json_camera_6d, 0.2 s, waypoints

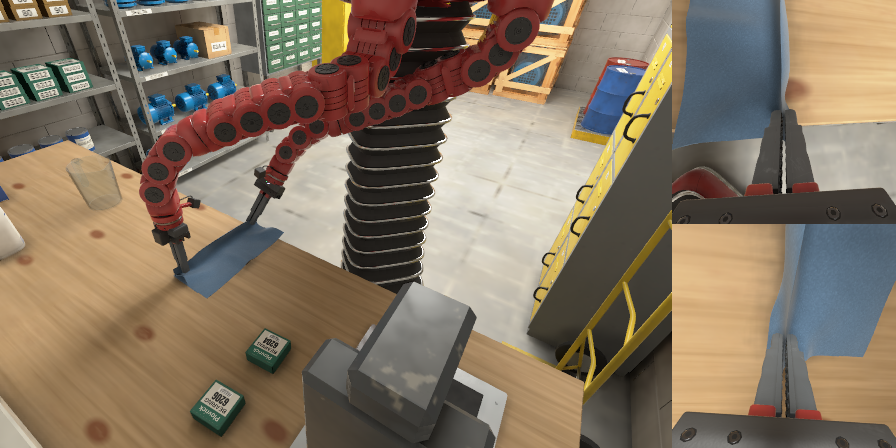R -397 112 917, 0 84 54, 84 29 -45, 3. L -258 -13 1080, -51 84 19, -81 -54 23, 3. Camera 1583, 2 -79 -62
{"right": {"position": [-0.397, 0.112, 0.917], "rotation": [0.537, -0.461, 0.707, 0.844, 0.289, -0.452], "gripper": 0.003}, "left": {"position": [-0.258, -0.013, 1.080], "rotation": [-0.298, 0.033, -0.954, -0.810, -0.538, 0.234], "gripper": 0.003}}

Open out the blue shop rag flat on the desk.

{"right": {"position": [-0.398, 0.117, 0.922], "rotation": [0.536, -0.453, 0.712, 0.844, 0.270, -0.464], "gripper": 0.003}, "left": {"position": [-0.261, -0.011, 1.085], "rotation": [-0.292, 0.030, -0.956, -0.802, -0.551, 0.228], "gripper": 0.003}}
